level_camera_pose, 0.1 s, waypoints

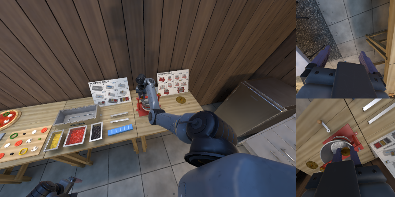R -56 684 632, 0 100 0, -98 0 19, 29. L -409 733 -22, 0 100 0, 28 0 96, 94. Base. Head -74 48. Camera 1748, 0 74 67, 100 0 0
R486671408500600500402500519029 L398683244500600500528500596094 B500500500 E500500

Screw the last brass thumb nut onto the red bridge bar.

R484671410500600500400500505023 L398683245 E501500
